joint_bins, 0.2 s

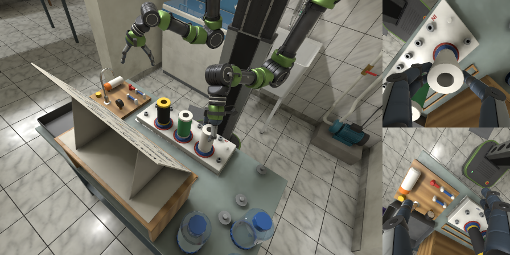R joints 36 -19 134 -11 -76 -165, 319 -420 202, 0 0 -100, -61 79 0, 126, tips 0 -75 145, 12 74 146, -12 74 146. L joints -27 2 108 -34 -88 -123, 482 84 163, 0 0 -100, 82 57 0, 50, tips 0 33 145, 12 -34 146, -12 -33 146. Torso joints 741. Base. Camera 971 207 750, -60 -25 -76, -51 85 12

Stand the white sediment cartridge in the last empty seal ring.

128 128 128 128 128 128 255 128 128 128 128 128 128 128 128 128 128 128 127 128 129 128 70 128 128 128 128 128 128 128 128 128 128 128 128 128
